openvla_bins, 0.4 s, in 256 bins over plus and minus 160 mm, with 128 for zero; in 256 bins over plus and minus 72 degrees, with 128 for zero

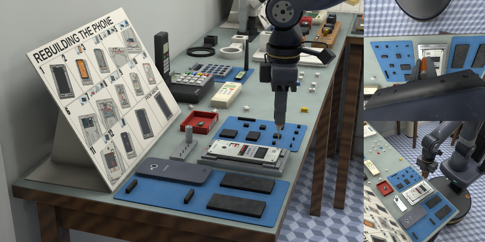R 201 -10 1139, 1 92 40, -8 40 -91, 13. Base. Camera 537, -2 -92 -39

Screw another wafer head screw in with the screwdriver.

128 127 128 128 131 129 1 128 128 128
